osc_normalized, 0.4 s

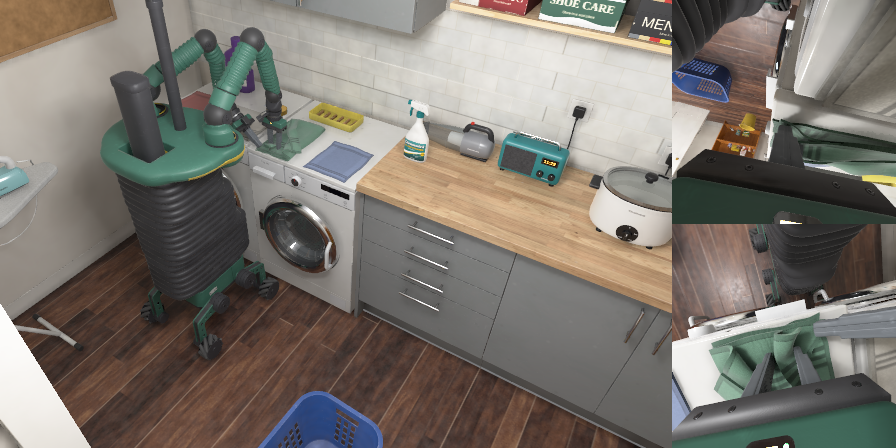R 405 -178 879, 0 6 -100, 0 100 6, 34. L 372 -107 872, 0 -75 -66, 100 0 0, 0. Base. Camera -1198 -1541 2205, 64 40 -66, 54 -84 1

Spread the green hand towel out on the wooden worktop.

[-0.002, -0.052, 0.004, -0.005, 0.003, 0.003, 0.72, 0.000, 0.000, 0.000, 0.000, 0.000, 0.000, 1.00, 0.000, 0.000, 0.000]
